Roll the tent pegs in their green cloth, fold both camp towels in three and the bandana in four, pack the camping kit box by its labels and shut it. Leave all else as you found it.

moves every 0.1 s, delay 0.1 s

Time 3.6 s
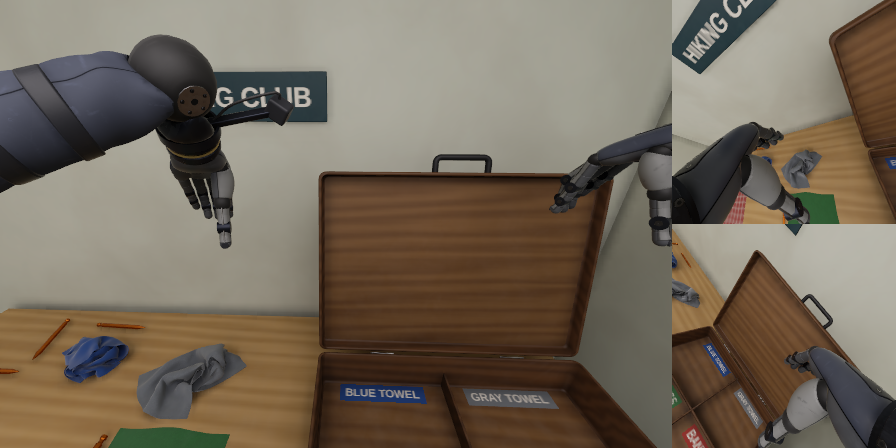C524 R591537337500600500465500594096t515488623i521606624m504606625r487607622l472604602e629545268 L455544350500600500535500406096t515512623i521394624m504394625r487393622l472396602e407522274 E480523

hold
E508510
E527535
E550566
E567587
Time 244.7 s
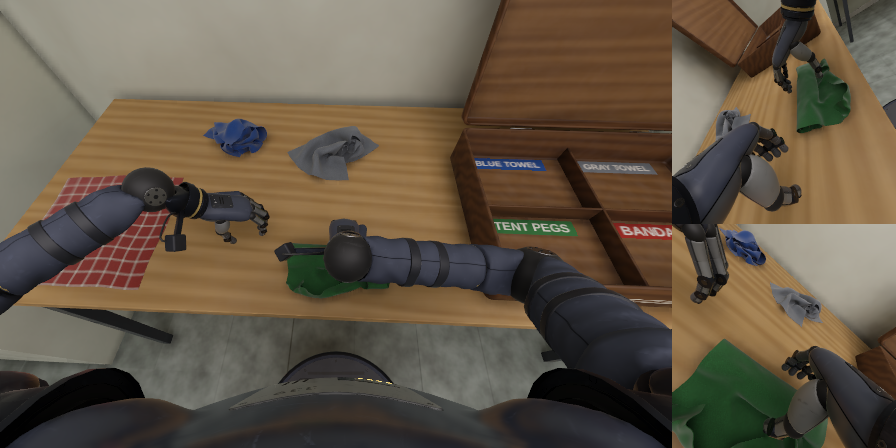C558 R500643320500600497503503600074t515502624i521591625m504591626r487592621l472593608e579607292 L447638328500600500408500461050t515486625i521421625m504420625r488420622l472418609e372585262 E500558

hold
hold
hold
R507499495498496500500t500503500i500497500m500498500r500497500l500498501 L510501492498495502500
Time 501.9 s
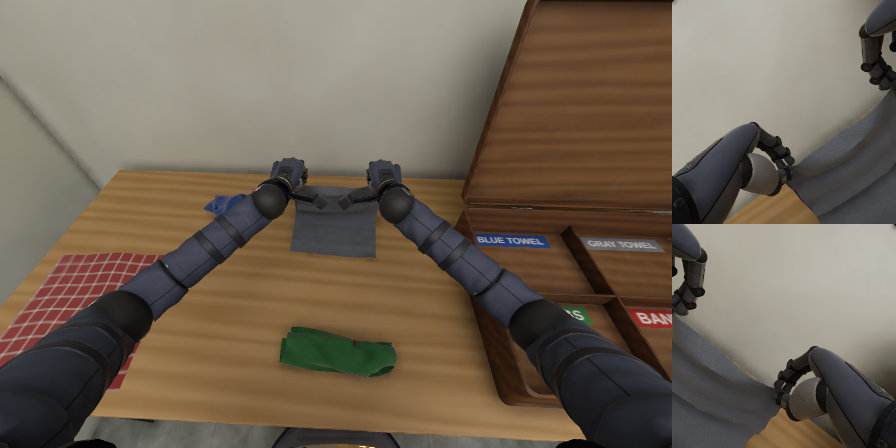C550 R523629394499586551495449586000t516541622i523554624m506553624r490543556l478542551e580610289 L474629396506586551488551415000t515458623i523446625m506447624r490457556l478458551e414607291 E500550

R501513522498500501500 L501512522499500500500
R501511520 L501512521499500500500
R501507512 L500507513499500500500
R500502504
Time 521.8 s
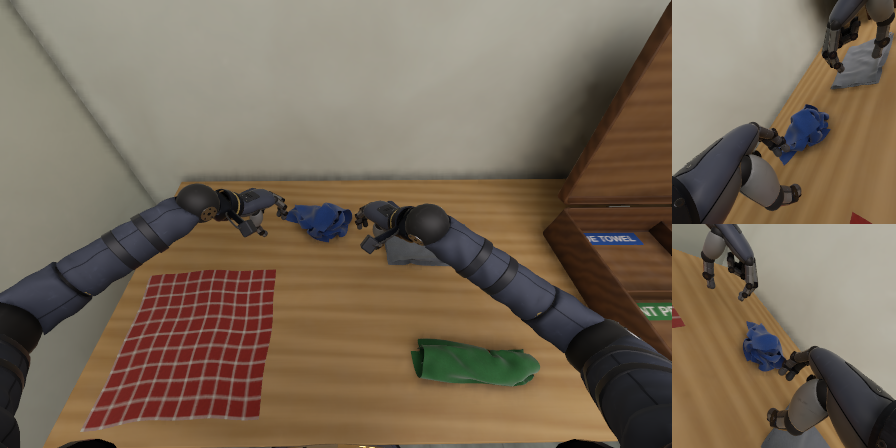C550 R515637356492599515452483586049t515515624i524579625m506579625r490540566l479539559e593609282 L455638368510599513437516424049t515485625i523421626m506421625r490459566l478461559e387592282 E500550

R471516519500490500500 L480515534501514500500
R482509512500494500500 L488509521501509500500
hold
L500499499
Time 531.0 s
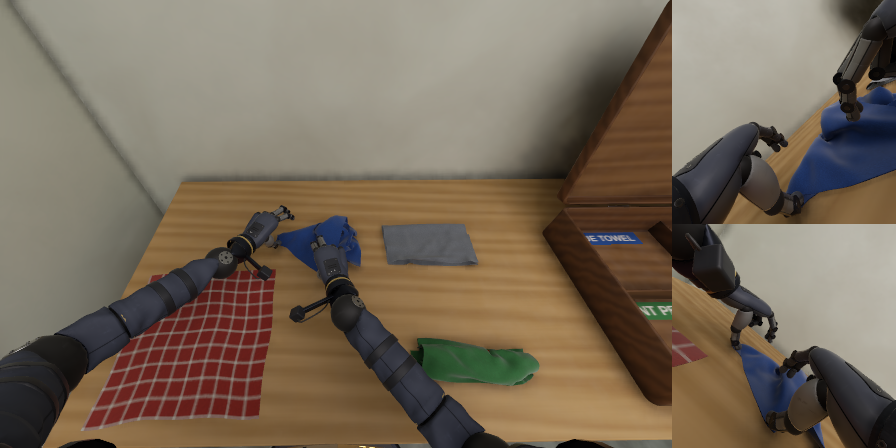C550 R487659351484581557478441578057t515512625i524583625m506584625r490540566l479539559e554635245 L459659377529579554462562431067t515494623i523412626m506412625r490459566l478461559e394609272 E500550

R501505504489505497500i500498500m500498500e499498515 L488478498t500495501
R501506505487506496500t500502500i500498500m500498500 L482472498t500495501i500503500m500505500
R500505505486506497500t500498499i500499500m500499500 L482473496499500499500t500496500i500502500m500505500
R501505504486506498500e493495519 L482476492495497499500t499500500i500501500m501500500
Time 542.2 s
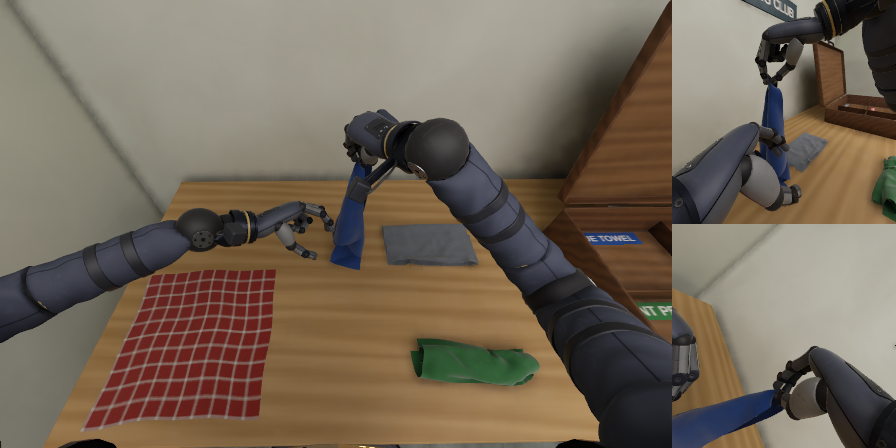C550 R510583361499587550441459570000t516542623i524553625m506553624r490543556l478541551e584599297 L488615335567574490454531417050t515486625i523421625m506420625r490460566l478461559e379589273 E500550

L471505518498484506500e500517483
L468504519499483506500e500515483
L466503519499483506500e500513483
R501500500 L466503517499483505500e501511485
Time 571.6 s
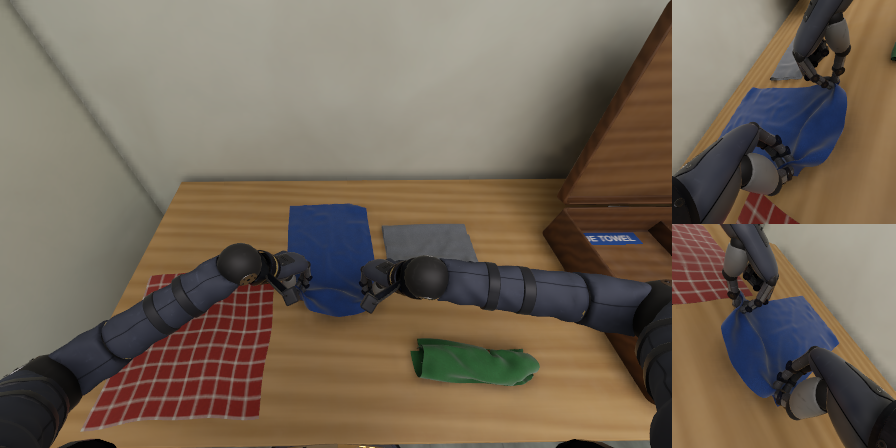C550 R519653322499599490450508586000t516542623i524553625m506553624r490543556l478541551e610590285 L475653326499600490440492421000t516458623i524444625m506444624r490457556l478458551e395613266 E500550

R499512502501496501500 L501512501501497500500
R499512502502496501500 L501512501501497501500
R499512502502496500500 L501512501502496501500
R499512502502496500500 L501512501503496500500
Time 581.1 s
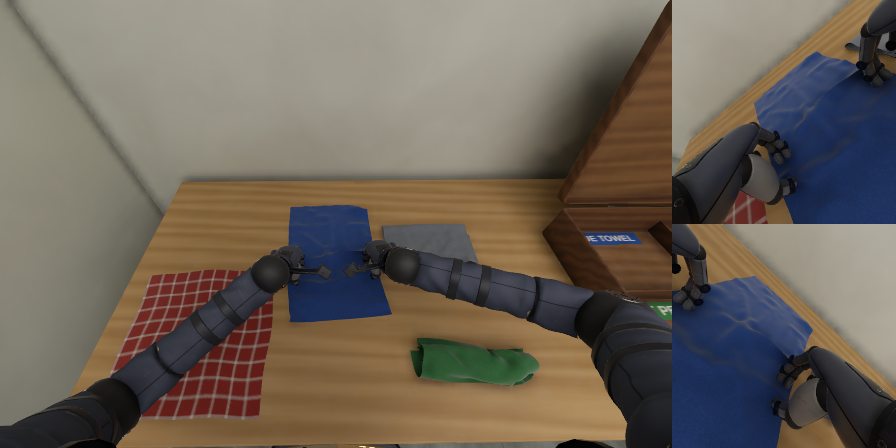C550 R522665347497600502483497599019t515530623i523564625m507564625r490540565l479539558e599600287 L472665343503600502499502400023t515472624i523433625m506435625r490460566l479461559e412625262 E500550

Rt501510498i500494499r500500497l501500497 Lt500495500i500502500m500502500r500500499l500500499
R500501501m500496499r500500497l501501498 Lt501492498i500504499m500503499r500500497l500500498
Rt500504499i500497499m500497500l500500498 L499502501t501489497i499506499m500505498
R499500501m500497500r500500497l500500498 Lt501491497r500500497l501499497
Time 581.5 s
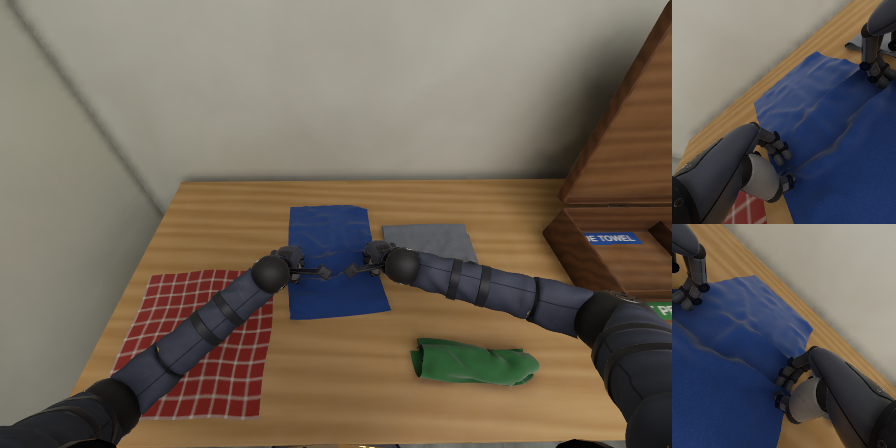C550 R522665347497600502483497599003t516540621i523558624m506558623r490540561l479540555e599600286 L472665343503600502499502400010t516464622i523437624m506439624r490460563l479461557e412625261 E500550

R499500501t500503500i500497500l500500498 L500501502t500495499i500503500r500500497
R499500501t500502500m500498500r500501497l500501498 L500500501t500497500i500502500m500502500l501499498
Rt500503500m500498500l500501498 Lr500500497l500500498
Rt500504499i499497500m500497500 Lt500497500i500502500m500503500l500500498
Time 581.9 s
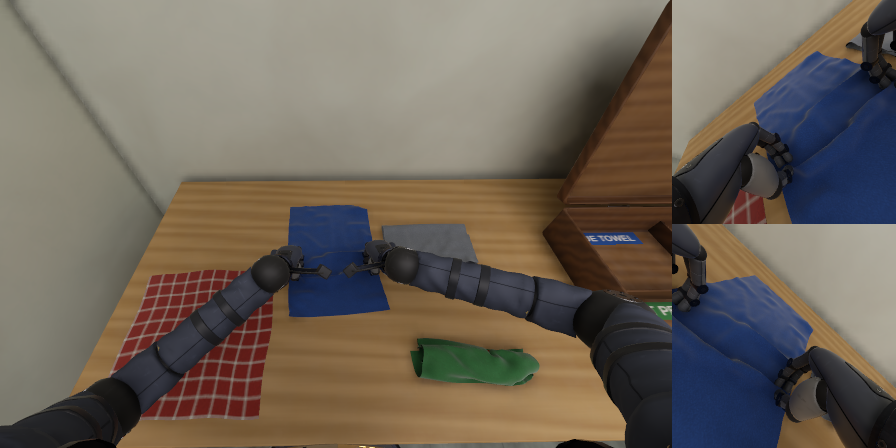C550 R522665347497600502483497599000t516541622i523556624m506556623r490541558l479540552e599600287 L472665343503600502499502400002t516459621i523440624m506442623r490460560l479460554e412625261 E500550

Rr499501499l500501499 Li500503499r500499497l500500498
Rt500505498i499496499m500497499 Lt500496499m500503499l500499498
Rt500506498m500497499r500501499l500501499 Li500503500m500504499
Rm500497499r500501499 Lr499499499l500499499
Lt500496499i500503500l500499499
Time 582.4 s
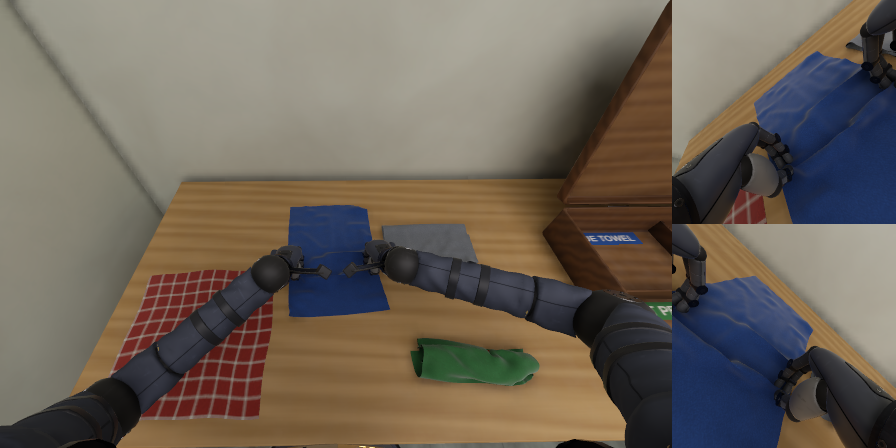C550 R522665347497600502483497599000t516540622i523556624m506554624r490542556l478542551e599600287 L472665343503600502499502400000t516458622i523442624m506444624r490459557l478459552e412625261 E500550

Ri500496499m500497499 Lt500495498m499503499r500499499
Li499503499m499504499r500498499
R501501500 L500501500t500494498
Rt500507498
R500501500m500497499 Li500503499
R500499501 L499499500
R500493502i499495499m500496499e502494504 L500493502t501494498e497497505
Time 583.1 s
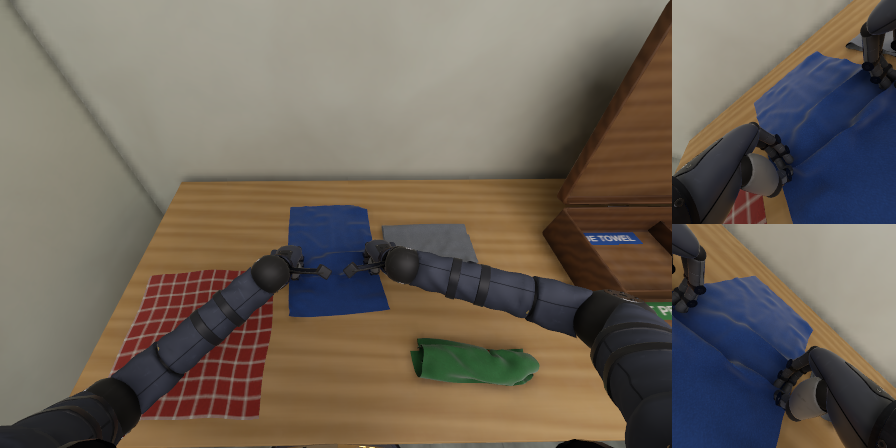C550 R522665347497600502483497599000t516540623i523556625m506554624r490542556l478542551e599600287 L472665343503600502499502400000t515458622i523443624m506445624r490457556l478458551e412625261 E500550

R500487503 L500487504
R500484504t500508497 L500484505i499504499
R500484504i499495498m499496498 L500484504
R500484504t500509497 L501484504
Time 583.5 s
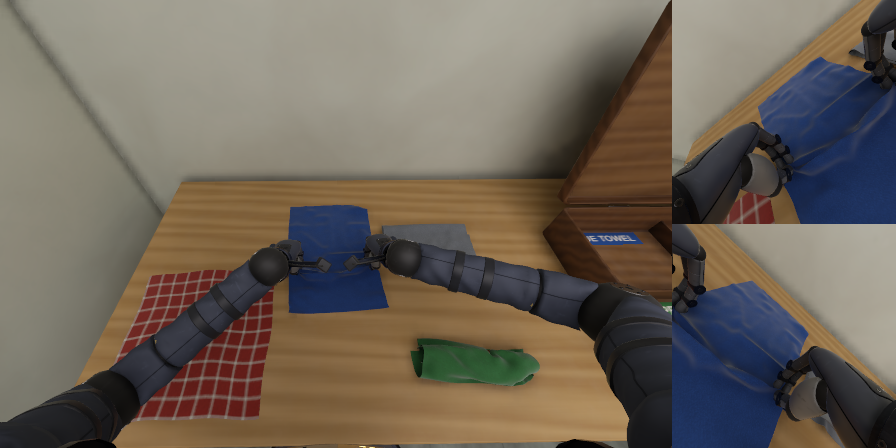C550 R522659349497600502483497599000t516540623i523555625m506553624r490542556l478542551e600597288 L472659345503600502499502400000t515458622i523443625m506445624r490457556l478458551e412623264 E500550

R500487503 L500487503
R500493502 L500493501
hold
Ri499494498 L500500500
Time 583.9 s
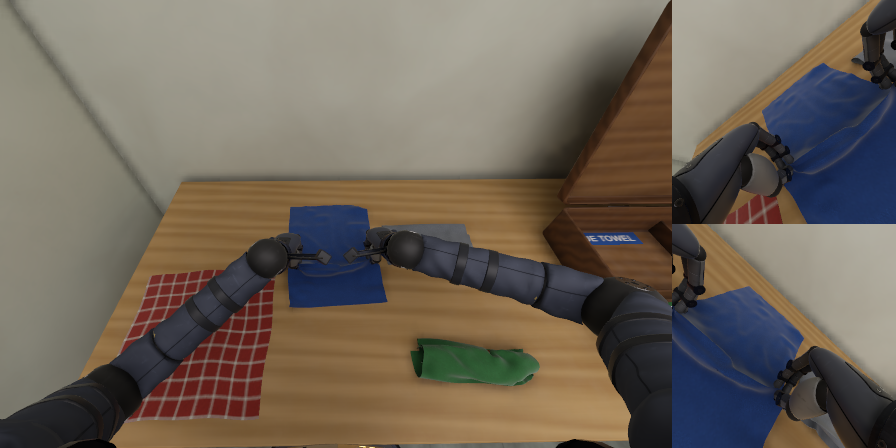C550 R522655350497600502483497599000t516540623i523555625m506553624r490542556l478542551e600596289 L472655346503600502499502400000t515459622i523443625m506445624r490457556l478458551e412623266 E500550

hold
hold
hold
L499500500
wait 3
R499486503504500500500 L499485504504500500500
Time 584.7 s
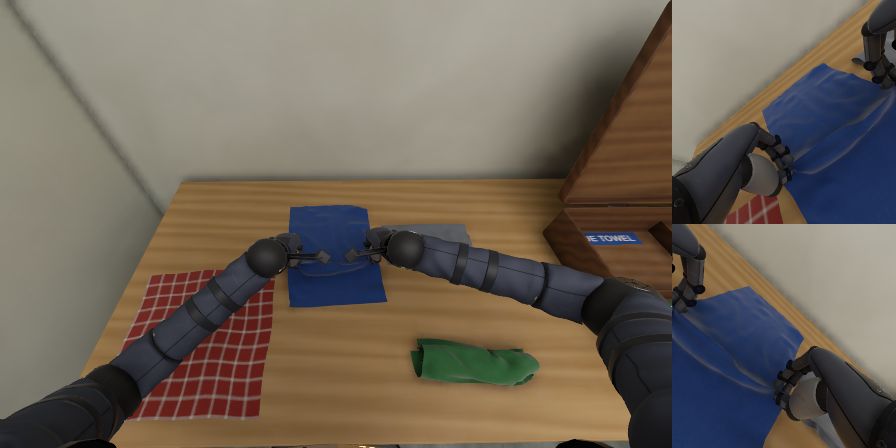C550 R522655350497600502483497599000t516540623i523555625m506553624r490542556l478542551e600596289 L472655346503600502499502400000t515459622i523443625m506445624r490457556l478458551e412623266 E500550

R499471507508501501500 L499471507508501500500
R500465508509501501500e506490503 L499465509510501501500
R500466507509500501500e505489503 L499466509510501501500
R499466508509500501500e504491502 L499467509509501500500
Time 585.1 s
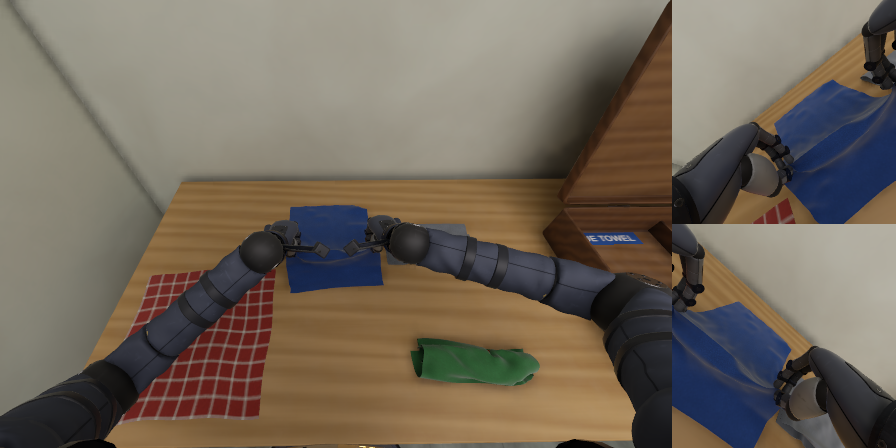C550 R522641353496599515484485598000t516540623i523555625m506553624r490542556l478542551e603592290 L471641350502599516498516401000t515459622i523443625m506445624r490457556l478458551e410621268 E500550

R499467508509501501500e503493502 L499467509509501500500
R499467507510501501500e503493503 L499467509509501500500
R499467506510501501500 L499466508510501500500
R500465502510501500500 L499464503510501501500
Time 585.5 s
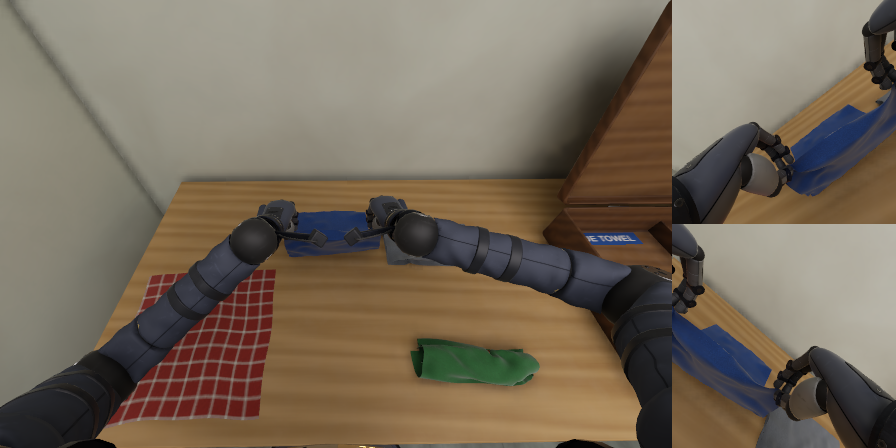C550 R521627357495595529486470594000t516540623i523555625m506553624r490542556l478542551e604589291 L471626354502595530496530405000t515458622i523443625m506445624r490457556l478458551e409619271 E500550

R499463496510501500500 L500463498510501501500e495493506
R499463493510501500500 L499463495510501500500e494493506
R499462493510501500500 L499463494510501500500e496495505
R499462493510501500500 L499463495510501500500e498495506
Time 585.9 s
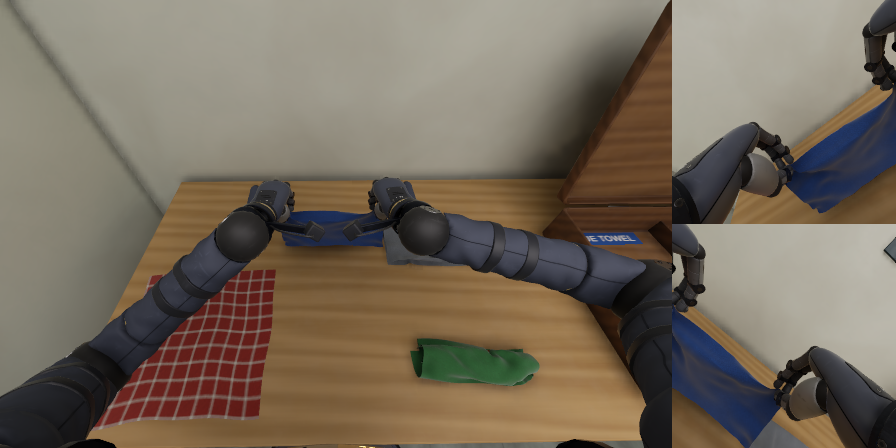C550 R521610355495590544487456589000t516540623i523555625m506553624r490542556l478542551e605586292 L471610353502590544495544410000t515458622i523443625m506445624r490457556l478458551e407616274 E500550

R500463493510502501500 L500462496510501500500e498494508
R500464494510502501500 L500463496510501501500
R499465494510501500500 L499466496510501501500
R499479496 L499479497506501500500
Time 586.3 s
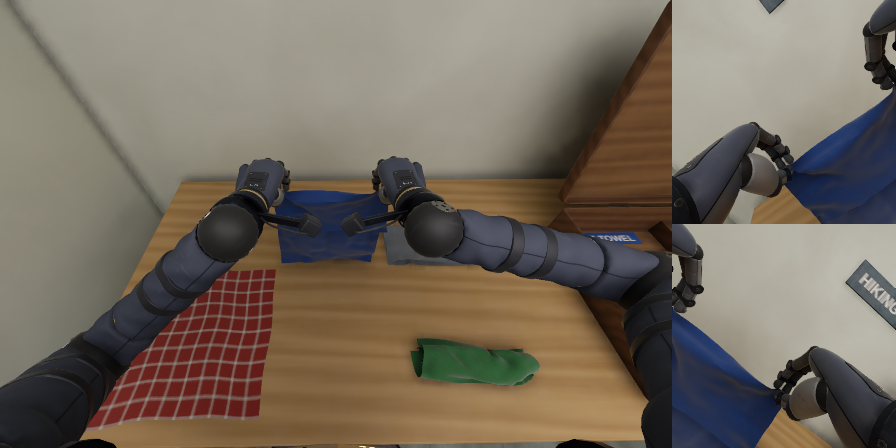C550 R521593353495582557490443581000t516540623i523555625m506553624r490542556l478542551e605584293 L470593352502582557493557418000t515458622i523443625m506445624r490457556l478458551e406614277 E500550

R499494499 L499493499
hold
R500500500
hold
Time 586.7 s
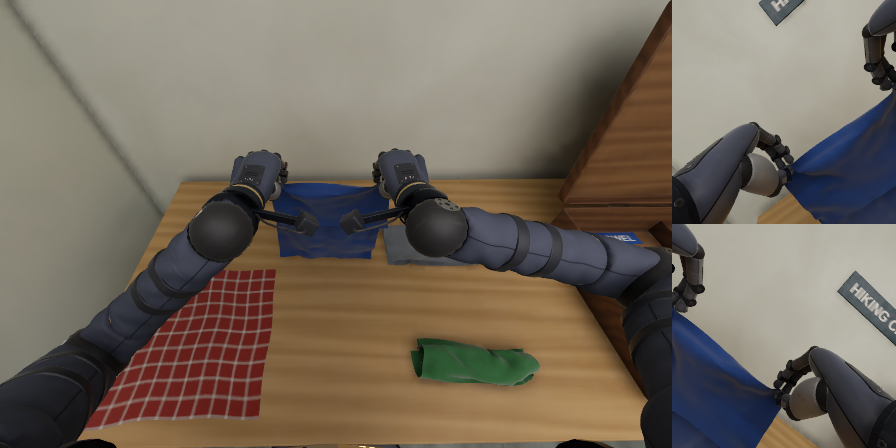C550 R521592353496581558490442581000t516540623i523555625m506553624r490542556l478542551e605583294 L470592352503581558493558419000t515458622i523443625m506445624r490457556l478458551e406614277 E500550

hold
hold
R500499500 L501500499
Re501496501
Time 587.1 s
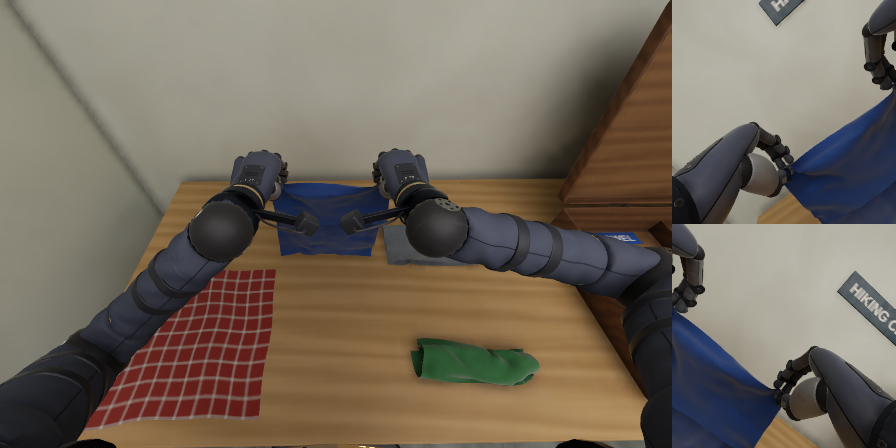C550 R521592353496581558490442581000t516540623i523555625m506553624r490542556l478542551e605583294 L470592352503581558493558419000t515458622i523443625m506445624r490457556l478458551e406614278 E500550

hold
hold
hold
hold
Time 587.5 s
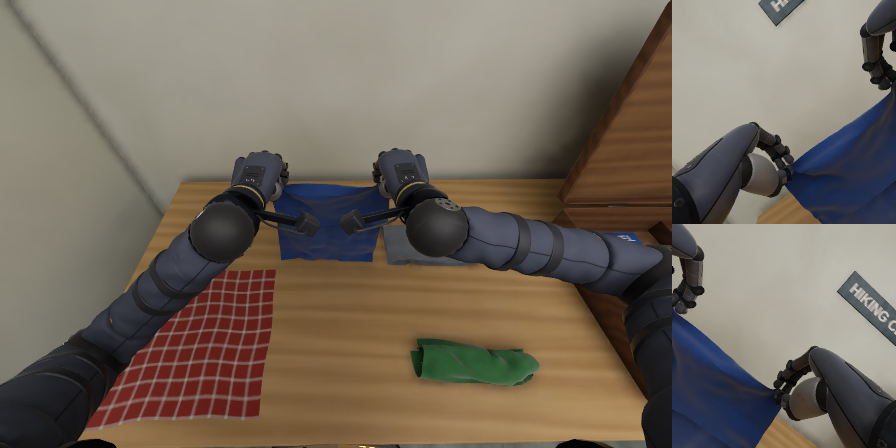C550 R521592353495581558490442581000t515540623i523555625m506553624r490542556l478542551e605582294 L470592352503581558493558419000t515458622i523443625m506445624r490457556l478458551e406614278 E500550

hold
hold
hold
hold
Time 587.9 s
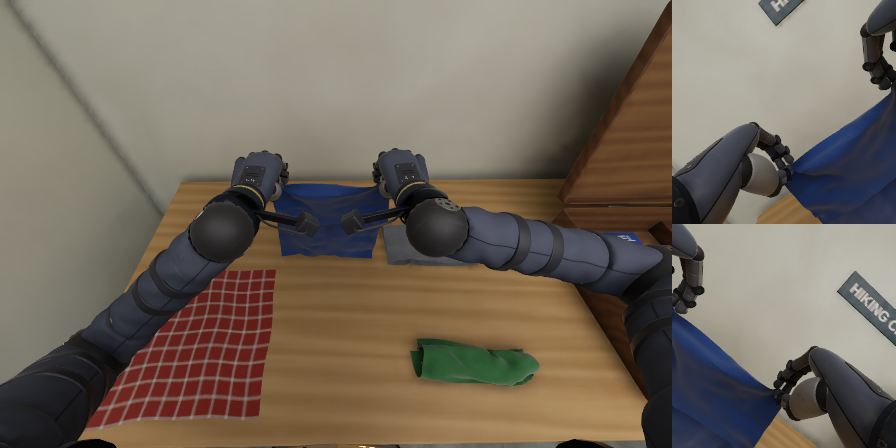C550 R521592353495581558490442581000t515540623i523555625m506553624r490542556l478542551e605582294 L470592352503581558493558419000t515458622i523443625m506445624r490457556l478458551e406614278 E500550

hold
hold
hold
hold
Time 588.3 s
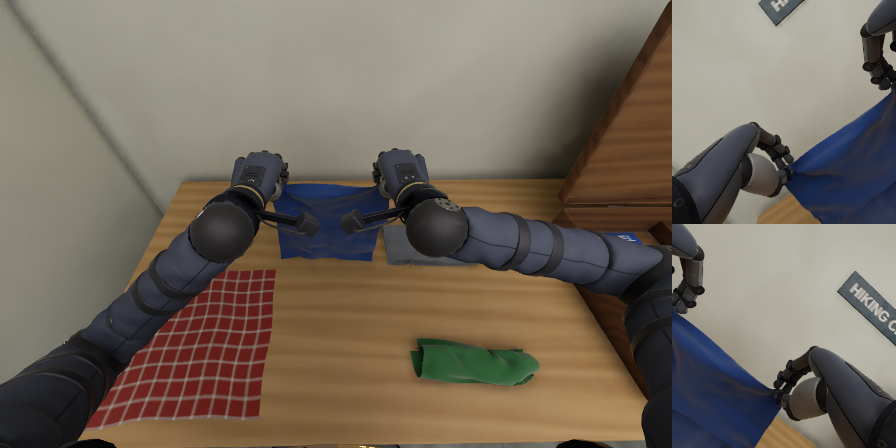C550 R521592353495581558490442581000t515540623i523555625m506553624r490542556l478542551e605582294 L470592352503581558493558419000t515458622i523443625m506445624r490457556l478458551e406614278 E500550

hold
hold
hold
hold
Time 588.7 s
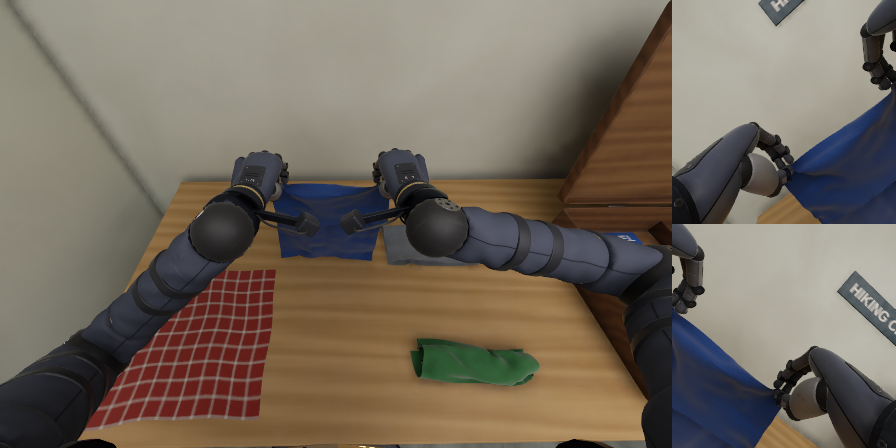C550 R521592353495581558490442581000t515540623i523555625m506553624r490542556l478542551e605582294 L470592352503581558493558419000t515458622i523443625m506445624r490457556l478458551e406614278 E500550

hold
hold
R500501500 L500501501
R500507502 L500507503
R500514504 L500513504
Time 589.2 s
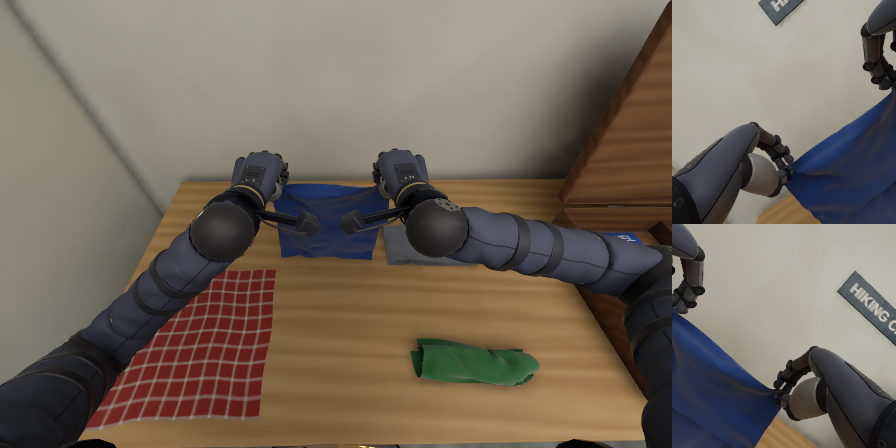C550 R521593353495581558490442581000t515540623i523555625m506553624r490542556l478542551e605583294 L470593352502581558493558419000t515458622i523443625m506445624r490457556l478458551e406614277 E500550

R500517505501500500500 L500517505
R500517507 L499518507
R500519511499500500500 L499518511
R500520516 L500520516499500500500
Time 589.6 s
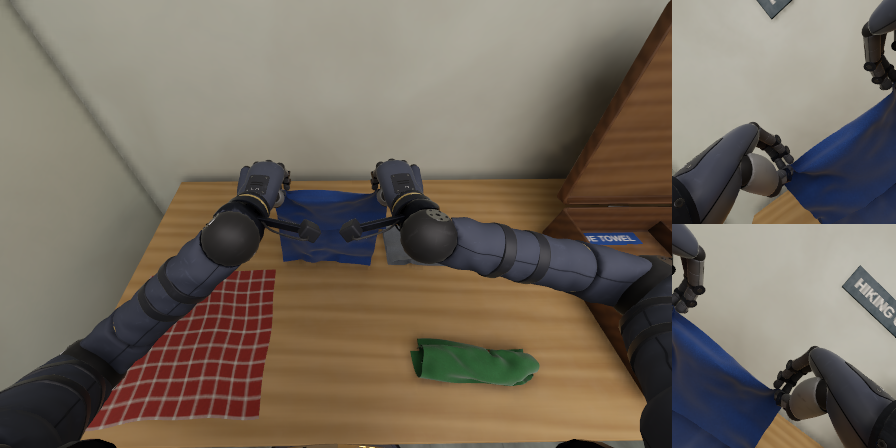C550 R521601357496581558490442581000t515540623i523555625m506553624r490542556l478542551e605587292 L470601356502581558493558419000t515458622i523443625m506445624r490457556l478458551e405616273 E500550

R500521519499500500500e497503501 L500521519e500500501
R500520520499500500500 L500521519499500500500
R500519519499500500500 L499520519498500500500
R499520518498500500500 L500519519
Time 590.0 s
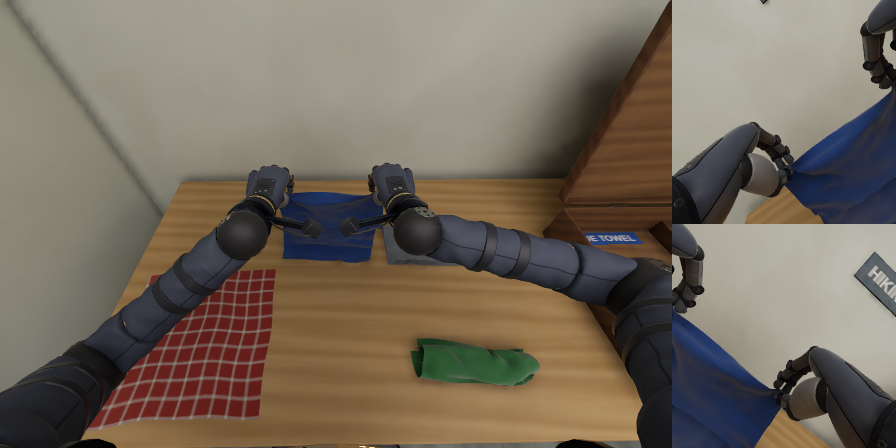C550 R521610365496583556490444582000t515540623i523555625m506553624r490542556l478542551e603588292 L470610364502583556492556418000t515458622i523443625m506445624r490457556l478458551e406616274 E500550

R499518519 L500518519499500500500
R500517520499500500500 L499517520499500500500
R500517521498500500500 L499516521499500499500
R500517521e493500505 L500516521498500499500
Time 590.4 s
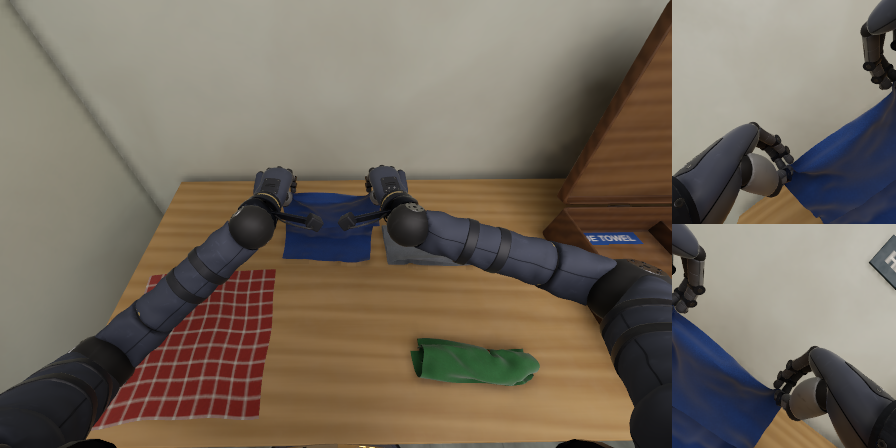C550 R520618374496584554490446583000t515540623i523555625m506553624r490542556l478542551e599591294 L470618373503584555493555417000t515458622i523443625m506445624r490457556l478458551e409616276 E500550

R500516520499500501500 L500517520
R500515520499500501500 L500516520499500500500
R500514521498500500500 L500514520499500500500
R500511521 L499511520499500500500
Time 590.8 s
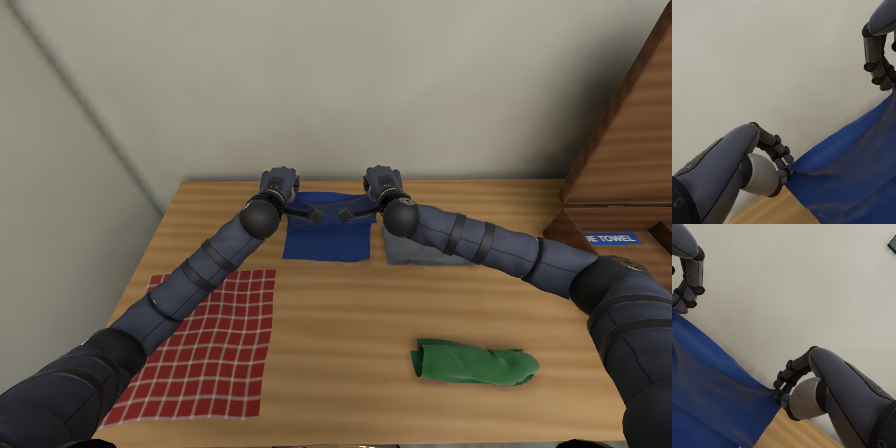C550 R520625383495585552490448585000t515540623i523555625m506553624r490542556l478542551e595591296 L470625382503585552493553415000t515458622i523443625m506445624r490457556l478458551e412616279 E500550

R500509521499500500500 L499509521498500500500
R499509520499500500500 L500509521e506493514
R500509520499500500500 L500510520499500500500
R500509519499500500500 L499509519499500500500
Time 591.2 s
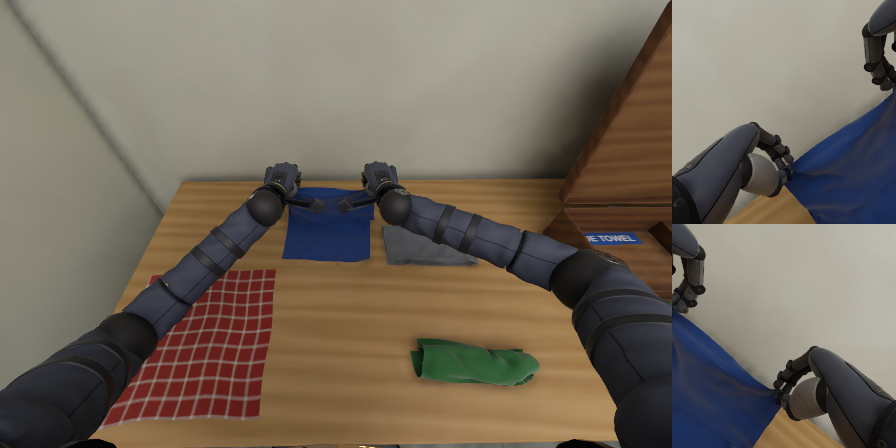C550 R520629392496586550490450586000t515540623i523555625m506553624r490542556l478542551e590592299 L470629391503586550493550414000t515458622i523443625m506445624r490457556l478458551e415613284 E500550

R500505512e494496505 L500505512
Re498496503 L500501503
hold
hold
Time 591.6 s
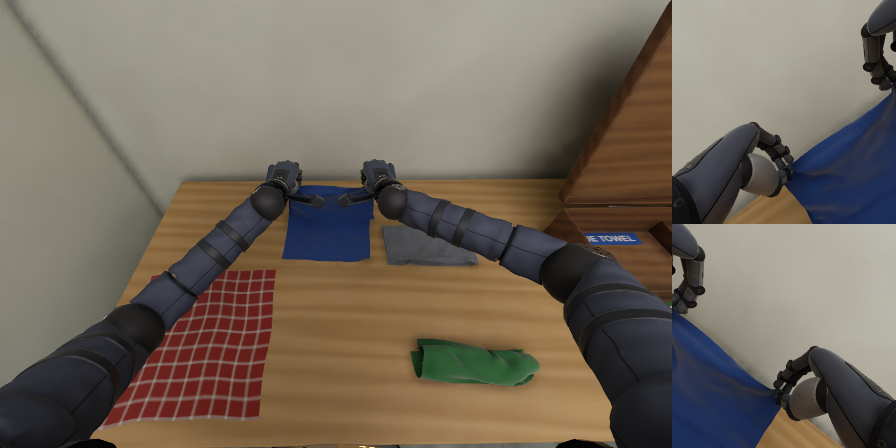C550 R520631395496587550490450586000t515540623i523555625m506553624r490542556l478542551e588591301 L470631394503587550493550414000t515458622i523443625m506445624r490457556l478458551e417613286 E500550

R501500499 L500500500
R500500500
R500500501 L500500500
R500500501
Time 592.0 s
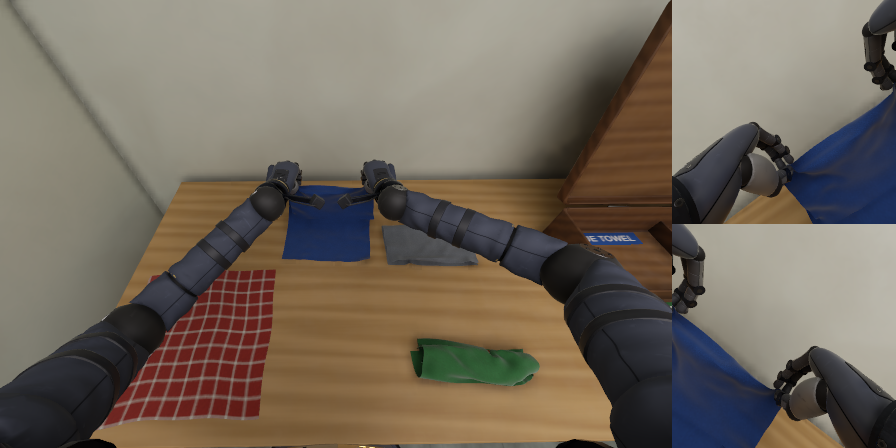C550 R520631395496587550490450586000t515540623i523555625m506553624r490542556l478542551e589591300 L470631394503587550493550414000t515458622i523443625m506445624r490457556l478458551e417613286 E500550

R501500500
hold
R499500500
R499500500
R499501498 L499501499
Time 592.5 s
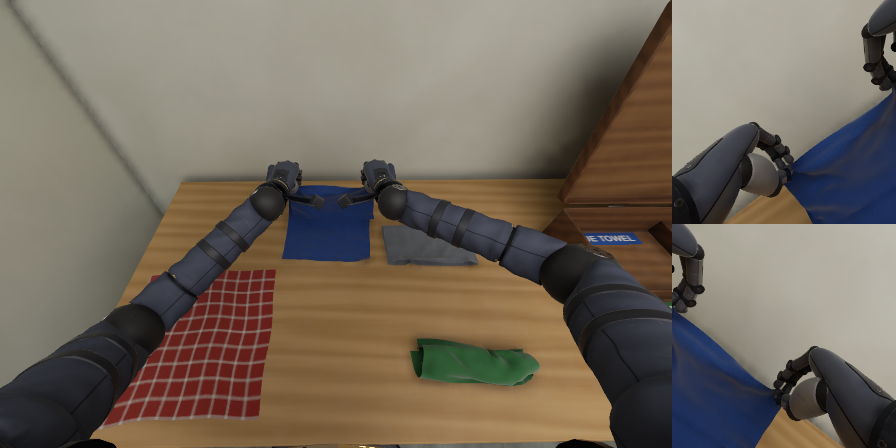C550 R520631395496587550490450586000t515540623i523555625m506553624r490542556l478542551e588591301 L470631394503587550493550414000t515458622i523443625m506445624r490457556l478458551e417613286 E500550

R499502494500502500500 L498502497500502500500
R499504491500503500500 L498504496500503500500
R498504490500503500500 L498505495500503500500
R498505489 L499505494
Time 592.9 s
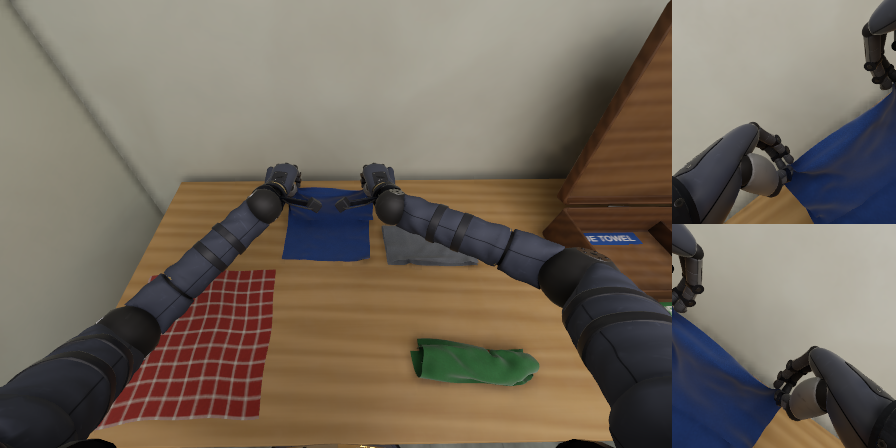C550 R520633392497587550493450586000t515540623i523555625m506553624r490542556l478542551e588593299 L469633393504587550490550414000t515458622i523443625m506445624r490457556l478458551e414613284 E500550

R498505489 L499504491500501500500
R499505489501501500500 L499504489501500500500
R499505488 L499505488501500500500
R500505487501500500500 L500506487501500500500
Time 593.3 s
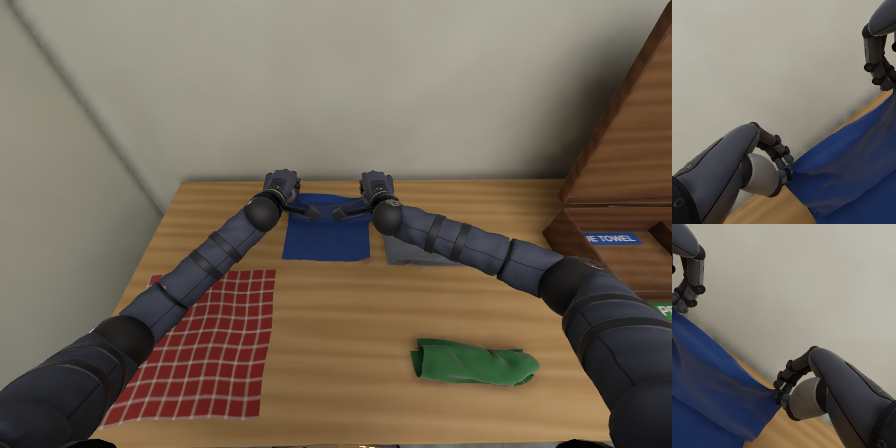C550 R519635387498586551494449586000t515540623i523555625m506553624r490542556l478542551e589596297 L469635388505586551489551415000t515458622i523443625m506445624r490457556l478458551e413615281 E500550

R500506486 L499506487501500500500
R498507486501500500500 L498506485501500500500
R498507485e503504495 L498506485501500500500
R498507484501500500500 L498508485501500500500
